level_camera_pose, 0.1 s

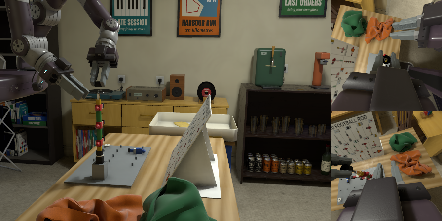R -250 150 981, 77 61 -17, -22 0 -98, 26. L -218 124 1076, -7 76 -64, -99 0 12, 22. Base. Camera 466, 0 20 98, 100 -2 0
R438537495577561483478500402026 L445531519493576436401500512022 B500500500

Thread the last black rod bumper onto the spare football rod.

R438538495 L445532519493576436401500512015
